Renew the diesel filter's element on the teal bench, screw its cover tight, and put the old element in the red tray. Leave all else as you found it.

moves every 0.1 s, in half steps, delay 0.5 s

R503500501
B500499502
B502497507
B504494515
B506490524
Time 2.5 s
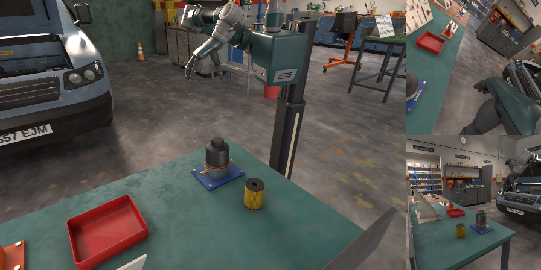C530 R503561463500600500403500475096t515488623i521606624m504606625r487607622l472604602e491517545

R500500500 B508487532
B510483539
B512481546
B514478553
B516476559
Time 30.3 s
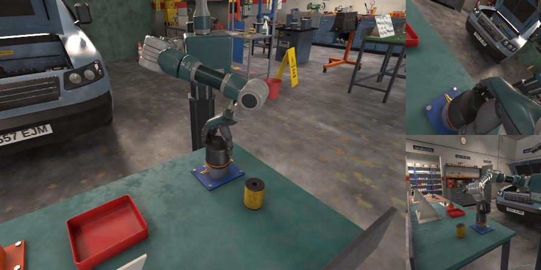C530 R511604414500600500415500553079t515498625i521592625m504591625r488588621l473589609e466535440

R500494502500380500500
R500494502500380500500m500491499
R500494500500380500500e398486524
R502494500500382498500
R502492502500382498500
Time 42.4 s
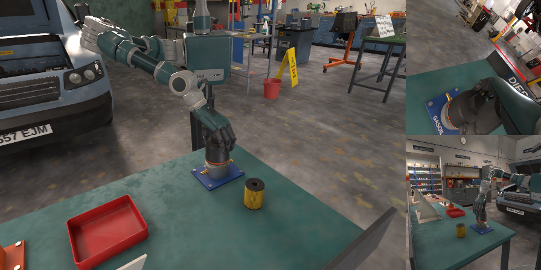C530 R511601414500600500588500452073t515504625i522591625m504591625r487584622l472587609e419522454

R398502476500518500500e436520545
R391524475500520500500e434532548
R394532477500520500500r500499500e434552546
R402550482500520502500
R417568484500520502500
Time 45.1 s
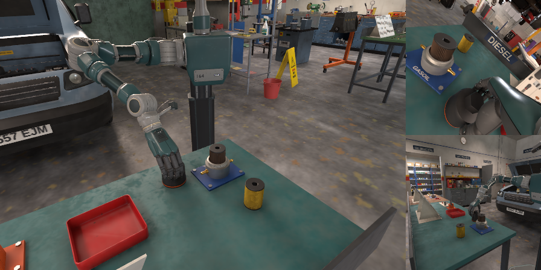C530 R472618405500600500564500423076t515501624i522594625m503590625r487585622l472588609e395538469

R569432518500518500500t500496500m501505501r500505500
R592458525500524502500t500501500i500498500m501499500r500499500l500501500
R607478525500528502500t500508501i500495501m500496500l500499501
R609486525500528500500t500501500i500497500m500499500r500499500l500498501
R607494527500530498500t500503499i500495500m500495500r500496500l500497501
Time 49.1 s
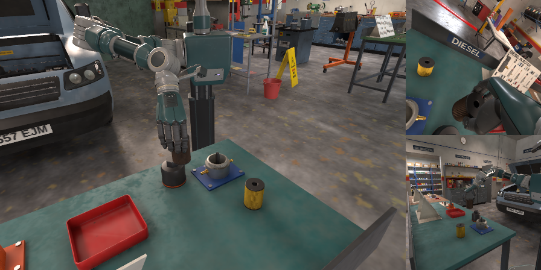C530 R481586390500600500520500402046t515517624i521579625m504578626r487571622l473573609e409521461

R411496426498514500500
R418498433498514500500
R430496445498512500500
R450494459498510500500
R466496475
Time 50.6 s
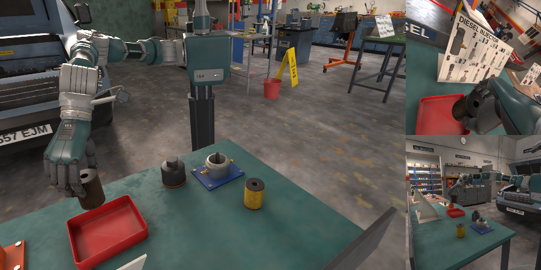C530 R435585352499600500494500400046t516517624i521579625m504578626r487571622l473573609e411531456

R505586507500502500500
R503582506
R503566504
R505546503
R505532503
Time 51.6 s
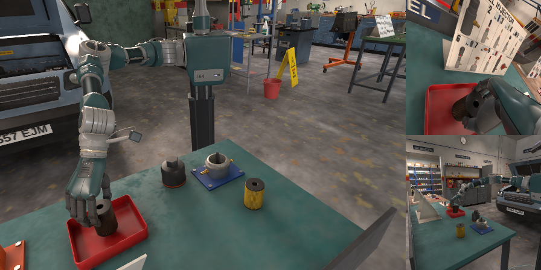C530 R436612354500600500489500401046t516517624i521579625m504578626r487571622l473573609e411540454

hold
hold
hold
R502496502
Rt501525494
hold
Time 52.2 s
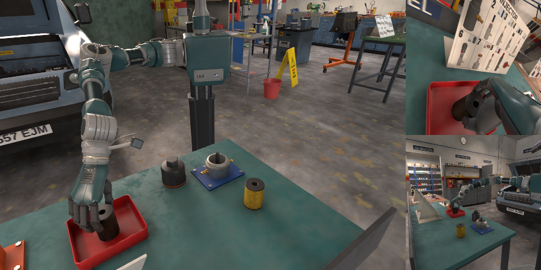C530 R436616354500600500489500401046t516517624i521579625m504578626r487571622l473573609e412541454

hold
Rt500513498i499492499m500495499
Rt501500500i500500501m500499500
R503496504t500499500i500501500m500501500r500501500l500501500
R505492503t500499500i500502500m500502500r500502500l500502500
R503480504t500499500i500502500m500502500r500503500l500503500
R503468504t500498500i500503500m500503500r500504500l500504500
R505442505t500491500i500508500m500508500r500512500l500513500
R515424506t499496500i500503500m500503500r500509500l500509500
R548424511t499493500i500506500m500506500r500512500l500511499
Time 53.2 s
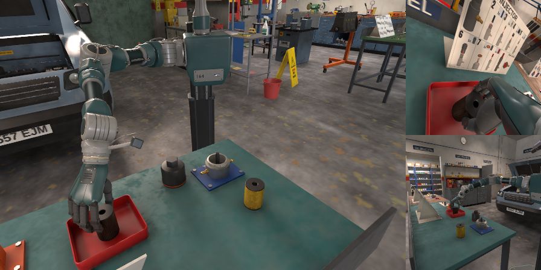C530 R436616354500600500489500401049t516515625i521581626m504578626r487572622l473573609e412541454

R582446521t499497500r500506499l500504499e521464493
R607472527t500492500i500508500m500508500r500509499l500507498e532468485
R613490530t500497500i500503500m500503500r500503500l500503499e538478481
R613500530t500492500i500507500m500507500r500507500l500506498e543484478
R611496529t500495499i500503499m500504499
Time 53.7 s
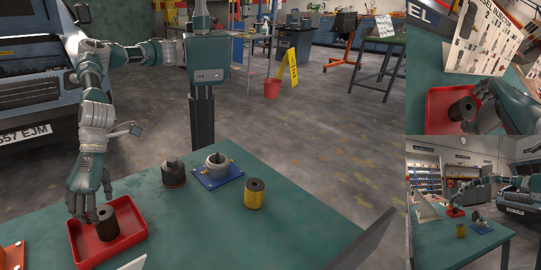C530 R437605354500600500489500401062t516509625i521587626m504585626r487582622l472585610e411537455

R613496528m500504499l500504498
R617498528t500498500r500502500
R615502528m500501500
R613502526m500501500r500501500
R613500526
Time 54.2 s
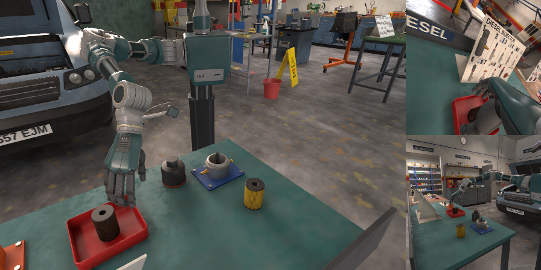C530 R461598360500600500489500401075t515503625i521594626m504591626r487592622l472593608e418529452

R615498526t500499500m500501500r500501500l499504498e580494479
R615498526
R617498526
R615498526
R611498527i500501500m500501500r500501500
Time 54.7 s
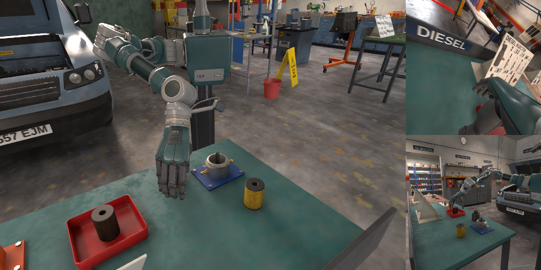C530 R489598366499600500489500401084t515498625i521596625m504596625r487596622l473594607e433527446

R596498525
R580498523
R557498516
R536500511
R515500506
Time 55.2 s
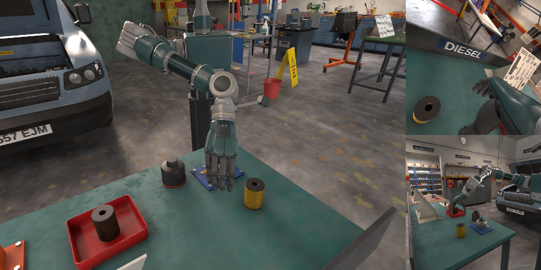C530 R518598372500600500489500401085t515497624i521596625m504596625r487597622l473594607e453526442

hold
R500498502
hold
hold
R501510504
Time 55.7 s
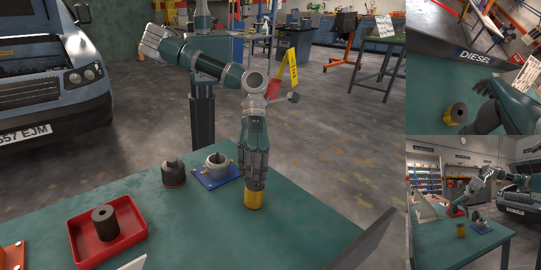C530 R536598377500600500489500401086t515497624i522597625m504597625r487598622l473594607e468527441

R499524506
R497546508
R497560508
R499566506e501550490
R501564504t500502500i499496500m500497500r500497500l500497501e501550492
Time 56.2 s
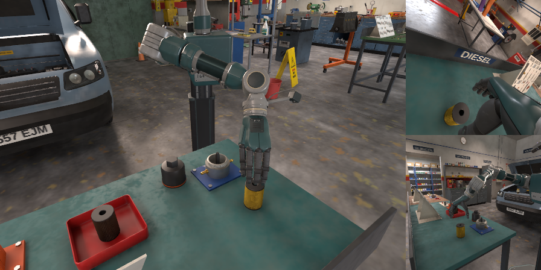C530 R536598377500600500489500401086t515497624i522597625m504597625r487598622l473594607e468528441

R501548504t500505500i499493500m500495500r500495500e503540493
R501530504t500507500i500491500m500492500r500493500l500495502
R503512504t500511500i500488500m500489500r500489500l499493500
R501504504500498500500t500511500i500487500m500488500r500488500l499491500
R502498502500496500500t500511500i500487500m500488500r500488500l499491499
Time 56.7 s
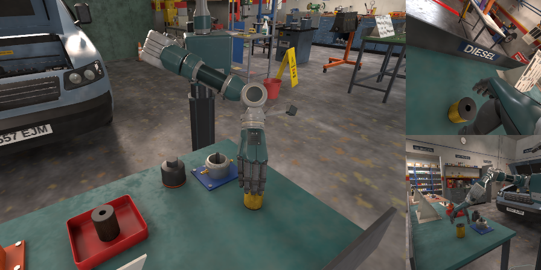C530 R536609378500600500489500401086t515497624i522597625m504597625r487598622l473594607e468534440

Rt500510500i500488500m500488500r500488500l500491499
Rt500510500i500490500m500488500r500488500l500496500
Rt500503500i500499500m500501500r500495500
Rt501514498i500495499m500501499
Rt502524496i500490498m500499499
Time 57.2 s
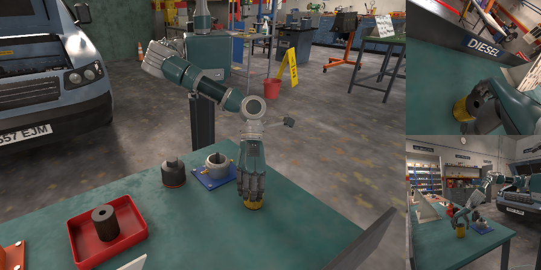C530 R536617378500600500490500401061t515508625i521583625m504585625r487586622l473582610e468539439

Rt502525495i499487497m500495498
Rt502525494i499481496m500490498r500499500l500499500
Rr500496500l500496500
R500500502t502524495
Rt502525495
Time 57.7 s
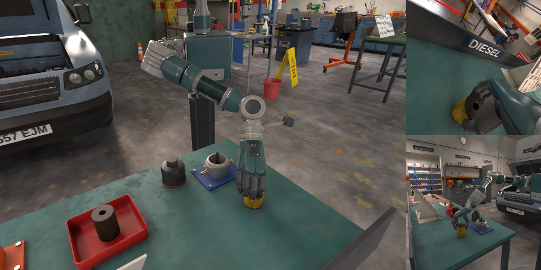C530 R536617378500600500491500400049t515513625i521577626m504577625r487573622l472575609e468539439

hold
hold
R501488504
R501472504
R502444502
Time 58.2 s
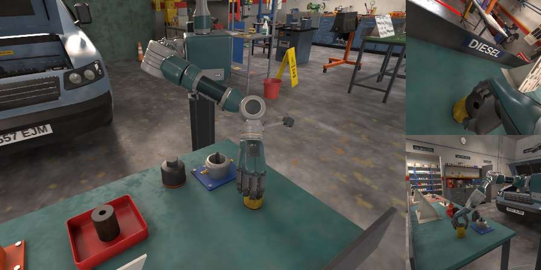C530 R536617378500600500491500400046t515516624i521577625m503576625r487570622l472572609e468539439

R503420504
R503400504
R499394508500498500500
R489402524500492500500
R474416542500486500500
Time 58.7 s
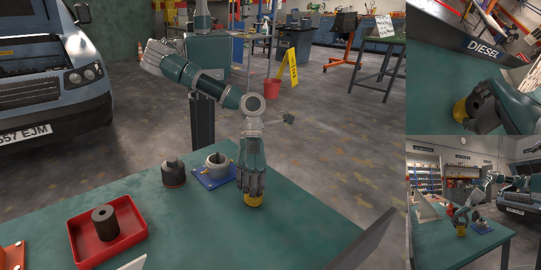C530 R535613378500600500491500400046t515515624i521577625m503576625r487570622l472572609e467538439

R457444565500476500500
R443470581500468502500
R438490592500464502500
R440494593502464500500
R442498593502464500500
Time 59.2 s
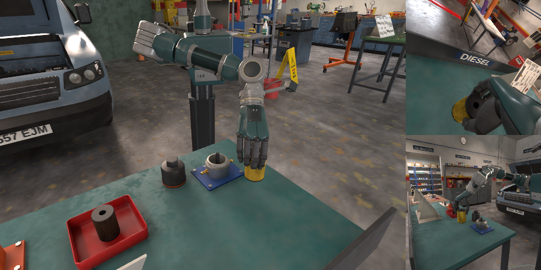C530 R534590381500600500494500400046t515515624i521577625m503576625r487570622l472572609e463525442

R446502586502466500500e406498538
R458518571502474500500
R473530550502482502500
R488536528
R496528513
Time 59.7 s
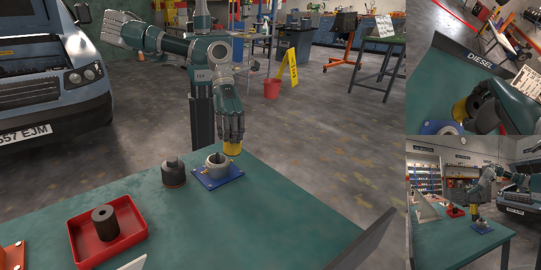C530 R520584401500600499522499402046t515515624i521577625m503576625r487570622l472572609e438518447

R501516504500500500500
hold
hold
hold
R500508500
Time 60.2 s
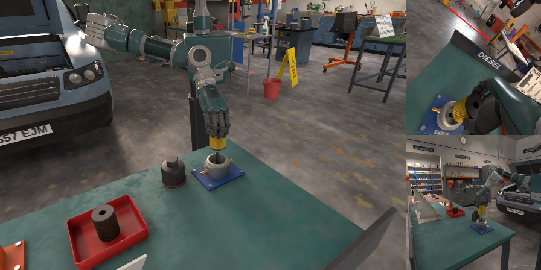C530 R511589414499600500538500407046t515515624i521577625m503576625r487570622l472572609e423519453

R500518498
R500528498
R502530500
R502534502
R503538504
R501546504
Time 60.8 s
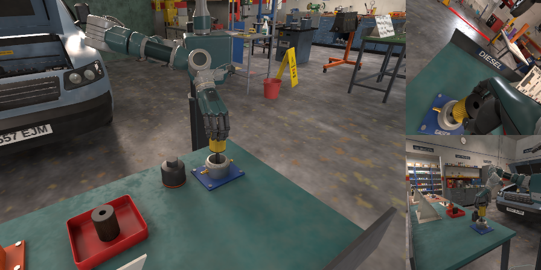C530 R511592414500600500538500407046t515515624i521577625m503576625r487570622l472572609e423521453

R500550502
R500542502
R500530502
R500520502
R500516502t500526495m501492499e504504497
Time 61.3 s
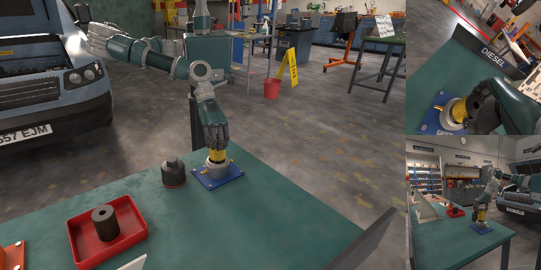C530 R511600413500600500538500407046t515515624i521577625m503576625r487570622l472572609e423525450

R500510502
hold
hold
R500504502t500513498i500491499m501496499
Rt500501500i500500501m499500500
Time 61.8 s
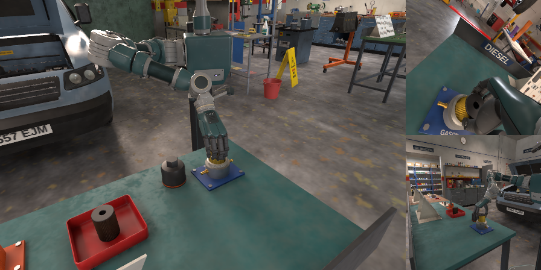C530 R511609413500600500538500407046t516515624i521577625m503576625r487570622l472572609e424531448

R500500502t500499500i500501500m500501500r500501500l500501500
R501496504
R503486504i500500499m500501500r500502500l500502500
R503472504t499500500m500501500
R501446504t500494500i500507500m500507500r500509500l500509500
R494430503500498500500t500497500i499505500m500504500
R467432495500492500500t500493500i499509500m500508500r500513500l500514500
R435450485500484500500t500499500i500502500m500502500r500508500l500507500
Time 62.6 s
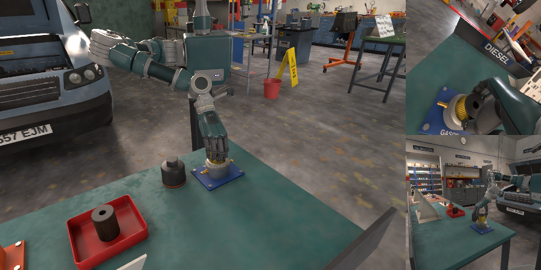C530 R511609413500600500538500407050t516513624i521579626m504577625r487570622l472572609e425530448

R408476479500480500500t499495500i500506500m500507500r500510500l501506499
R398496476500478500500t500499500i500502500m500503500r500504500l500503499e412518561
R396508478500478500500t500493500i500507500m500508500r500508500l500508498e420524562
R402510480500478500500t500498500i500502500m501502500r500503500l500501500e430528558
R415510482500480500500t500493500i500507500m501507500r500507500l500506498e445528550
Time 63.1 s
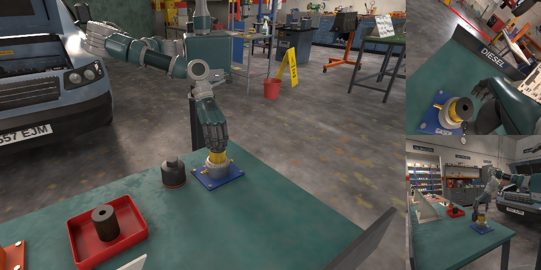C530 R509597413500600500540500408060t516509624i521585625m504583625r487580622l472583610e420524452

R429508484500482500500t500497500i500503500m500503500r500503500l500503499
R452506491498488502500t500492500i500508500m500508500r500508500l500507497
R471502496498492502500t500489499i500508500m500511500r501509500l500508496
R488500500t500489499m500511500r501509500l500508496
Ri500505499r500508499
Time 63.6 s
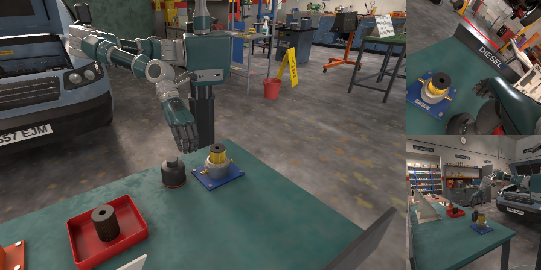C530 R484595407500600500556500417074t515503625i521592625m504591626r487592622l472593608e399528467

Ri500503499l499506497
hold
hold
R505512507
R508528513
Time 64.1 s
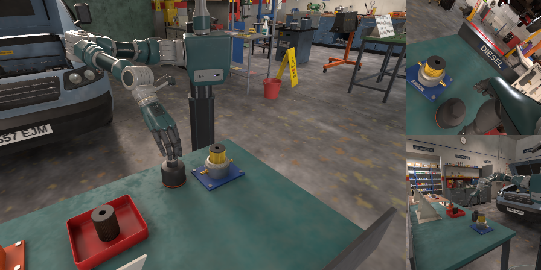C530 R472597404500600499564500423096t515490624i521603625m504603626r488603622l473599605e393532474

R510554515
R512570514
R509580509e508522483
R505576505t500503501i500498501m500498500r500496500l500498501
R500558502t500505502m500499500l500497502
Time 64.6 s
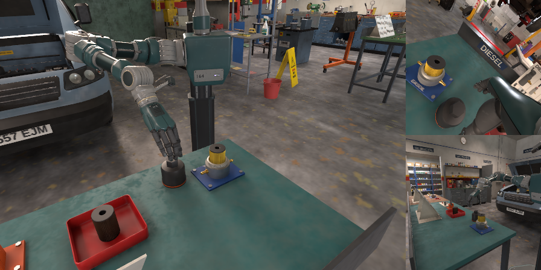C530 R472597405500600499564500423096t515488623i521606624m504606626r487607621l472605602e393533474

R500536502500500500500t500514503i500493502m500496500r500494500l500496502
R500514502t500502501i500497501r500496500l500498501
R501504504500498500500t500505500i500492501m500491500r500492500l500495503
R503498504500496500500t500506499i500489500m500489500r500488500l500495503
R502498502t500510499m500489499r500487500
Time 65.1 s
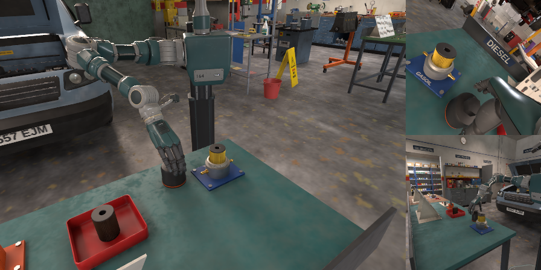C530 R474614407500600500564500423096t515488623i521605624m504606626r487606621l472604602e395537470

R502498502500498500500t500510499i500495499m500489499r500494500l501492503
Rt500506501i500500501m500499500r500500501l500496502
Rt501521501i500492501m500497500r500502500
Rt501535498i499483501m500493500
Rt502537496i499480500m500490499
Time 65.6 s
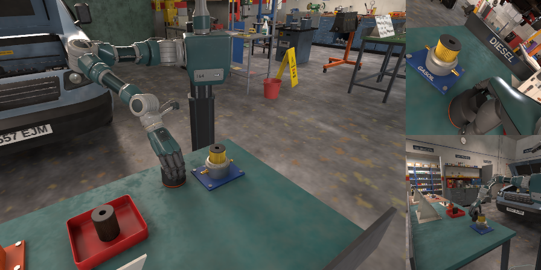C530 R473619407500600500565500424083t515498625i521595626m504596626r487595621l472598606e395539469

R502492502t502536495i499478499m500487499r500499500l501500500
R503482504500498500500t502535495
R505460503500496500500m501487499
R503434504500492500500l499500500
R504410501498490500500
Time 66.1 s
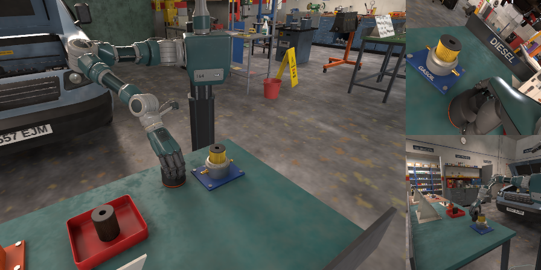C530 R473619407500600500566500424074t515504625i521593626m504593625r487590621l472590609e395539469

R505396503498488500500e491466521
R517394506500486500500e501464510
R539400507500484500500
R568426513500482502500
R593460517500480502500
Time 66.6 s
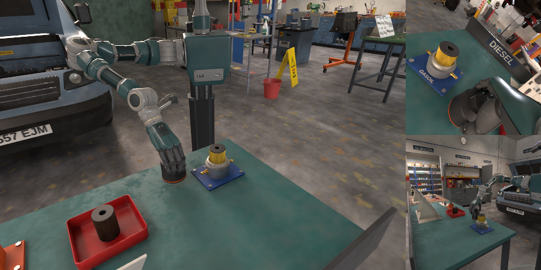C530 R474612407500600500568500426073t515505625i521593626m504593625r487589621l473590609e394537471

R608486523502478500500
R612498522502480500500
R600502522500482500500
R585502518498486500500
R563502515500488498500
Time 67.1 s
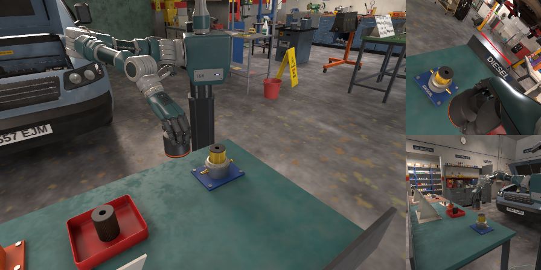C530 R480588408500600499576500435073t515505625i521593626m504593625r487589621l472588609e396529471

R542500512500492498500e528496482
R523500509e515494492
hold
hold
R502498502
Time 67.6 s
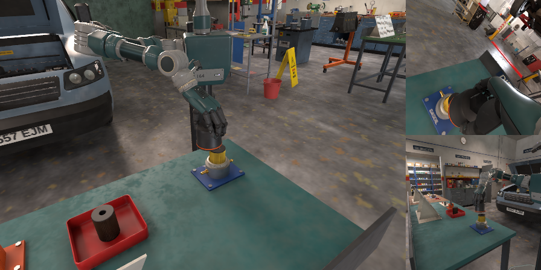C530 R505587413499600500586501449073t515505625i521593626m504593625r487589621l472589609e411525458

hold
hold
hold
R501508504
R499522504
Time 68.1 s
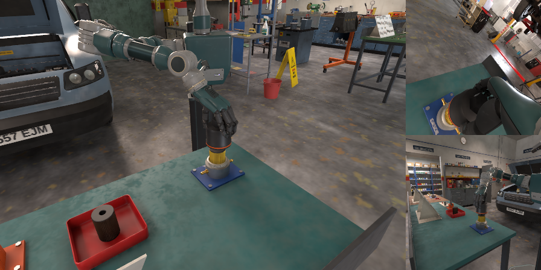C530 R511587414500600500588500452073t515505625i521593626m504593625r487589621l472589609e415524456

R496542503
R498554502
R500554502
R501544504
R500532502
R501526504
R502518502e507506495
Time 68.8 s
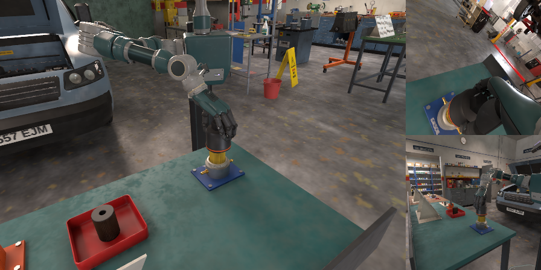C530 R511591414500600500588500452073t515505625i521593626m504593625r487589621l472589609e415525455

R502514502e504502497
R502508502t501534495i499477500
hold
hold
R502502502500526500500e498502500
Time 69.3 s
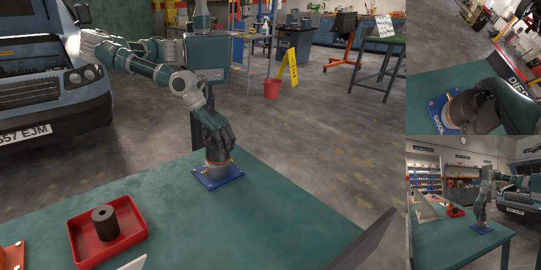C530 R510602414500600500588500452073t515505625i521593626m504593625r487589621l472589609e415530454

R502502502500554500500
R502502502500570500500
R502502502498580500500
R502502502498594500500
R502500500498606500500
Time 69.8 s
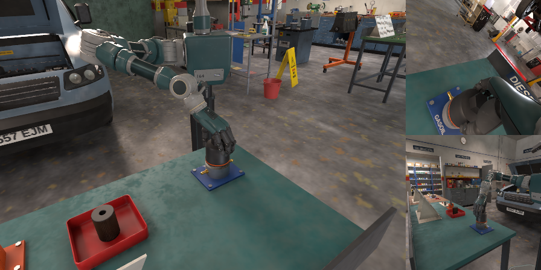C530 R510604414500600500588500452073t515505625i521593626m504593625r487589621l472589609e416530453

R502500500500614500500
R502500500498620500500e604498461
R502500500498622500500
R502502500498622502500
R500502502500622502500e602506481
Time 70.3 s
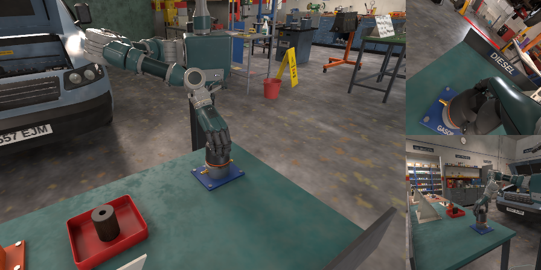C530 R511604414500600500546500411073t515505625i521593626m504593625r487589621l472589609e421530450

R500500502500622502500e600488492
R500500502500622502500
R500500502500622502500e574506498
R501500504500620500500e558512498
R501500504500620500500
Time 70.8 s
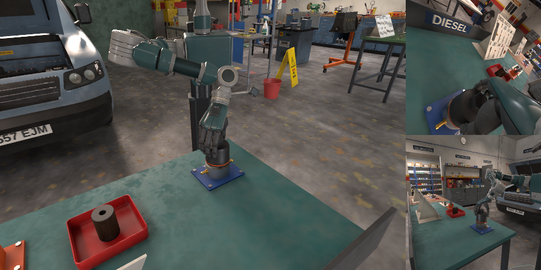C530 R511604414501600500449500414073t515504625i521592626m504592625r487589621l472589609e445531442

R501500504500620500500
R503500504500602500500
R503498506500560500500
hold
hold
